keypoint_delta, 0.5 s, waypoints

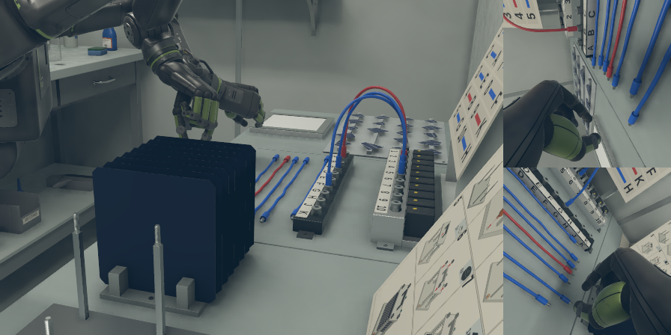R -99 262 977, -7 97 -25, 96 0 -28, 8, tips 15 30 124, 15 63 126, 6 43 74, -10 40 66, -21 39 60. L 3 308 1311, 24 60 77, -95 -1 30, 8, tips 15 -31 124, 15 -64 125, 6 -43 74, -10 -40 66, -21 -39 59. Base. Camera 391, 1 31 95, 100 -2 0

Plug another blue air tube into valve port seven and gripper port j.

R500501500t500501500i500500500m500500500r500500500l500500500 L499575502504498500495498503t500500499i499499500m500500499r500500500l500500500 B500500500
